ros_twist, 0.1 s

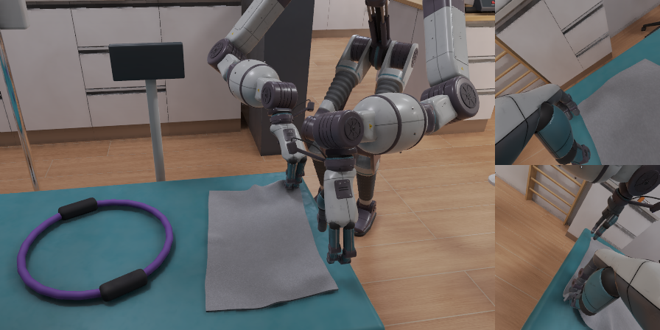R 659 72 38, 0 0 -100, 71 71 0, 0, tips 22 43 154, 33 62 155, 6 60 154. L 873 288 69, -13 -12 -98, -69 -70 18, 70, tips 21 -13 153, 30 -103 155, 6 -104 155. Camera 1599 565 688, -72 -50 -49, -58 82 1

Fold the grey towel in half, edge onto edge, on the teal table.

right_twist: {linear: {x: 0.000, y: 0.000, z: 0.000}, angular: {x: 0.00, y: 0.00, z: 0.00}}
right_gripper: {position: 0.000}
right_thumb: {thumb_x: 0.000, thumb_y: 0.000, thumb_z: 0.000}
right_index: {index_x: 0.000, index_y: 0.000, index_z: 0.000}
right_middle: {middle_x: 0.000, middle_y: 0.000, middle_z: 0.000}
left_twist: {linear: {x: 0.054, y: 0.003, z: -0.030}, angular: {x: 0.15, y: -0.11, z: 0.00}}
left_gripper: {position: 0.069}
left_thumb: {thumb_x: -0.004, thumb_y: -0.016, thumb_z: 0.006}
left_index: {index_x: 0.001, index_y: 0.016, index_z: 0.006}
left_middle: {middle_x: 0.000, middle_y: 0.019, middle_z: 0.000}
